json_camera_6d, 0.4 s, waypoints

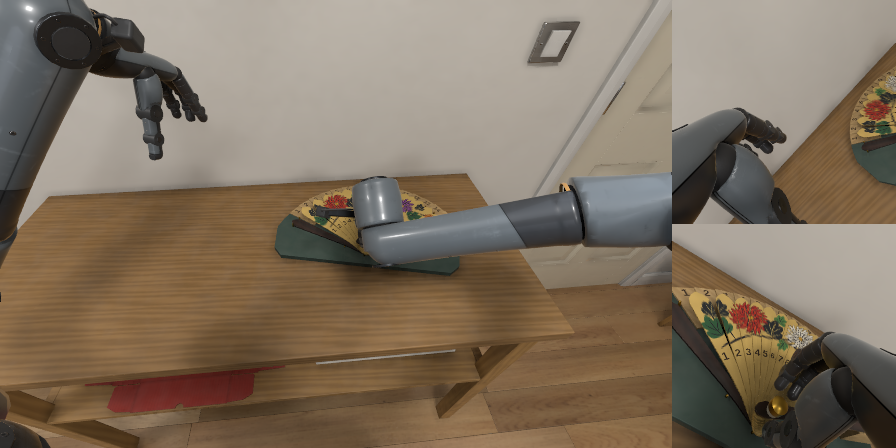R 67 22 666, 0 68 73, 19 -72 67, 33, tips 17 22 123, 26 71 124, 6 71 125, -13 40 66. L -248 -146 458, 0 70 71, -14 70 -70, 96, tips 17 13 122, 29 -106 123, 6 -107 125, -18 -107 121. Base. Head 8 45. Camera 569, 0 -70 -71
{"right": {"position": [0.067, 0.022, 0.666], "rotation": [-0.981, -0.142, 0.132, 0.194, -0.717, 0.669], "gripper": 0.033, "thumb": [0.017, 0.022, 0.123], "index": [0.026, 0.071, 0.124], "middle": [0.006, 0.071, 0.125], "ring": [-0.013, 0.040, 0.066]}, "left": {"position": [-0.248, -0.146, 0.458], "rotation": [0.989, 0.103, -0.102, -0.145, 0.704, -0.696], "gripper": 0.096, "thumb": [0.017, 0.013, 0.122], "index": [0.029, -0.106, 0.123], "middle": [0.006, -0.107, 0.125], "ring": [-0.018, -0.107, 0.121]}, "base": [0.000, 0.000, 0.000], "head": [0.145, 0.791]}

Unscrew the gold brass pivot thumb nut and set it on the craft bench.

{"right": {"position": [0.066, 0.022, 0.667], "rotation": [-0.727, -0.498, 0.473, 0.687, -0.529, 0.498], "gripper": 0.033, "thumb": [0.017, 0.022, 0.123], "index": [0.026, 0.071, 0.124], "middle": [0.006, 0.072, 0.125], "ring": [-0.013, 0.040, 0.066]}, "left": {"position": [-0.249, -0.146, 0.458], "rotation": [0.990, 0.102, -0.102, -0.144, 0.703, -0.696], "gripper": 0.096, "thumb": [0.017, 0.013, 0.122], "index": [0.029, -0.106, 0.123], "middle": [0.006, -0.107, 0.125], "ring": [-0.018, -0.107, 0.121]}, "base": [0.000, 0.000, 0.000], "head": [0.145, 0.791]}
